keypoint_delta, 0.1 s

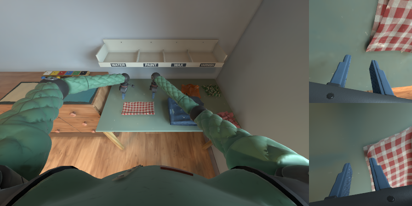R -14 802 700, -13 95 -28, 0 -28 -96, 33. L -314 802 693, -22 94 -28, 0 -28 -96, 36. Base. Head 0 52. Camera 1620, 0 79 61, 100 0 0

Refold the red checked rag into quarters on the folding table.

R495487479508501526508512523 L493485481513514517513504529 B500500500
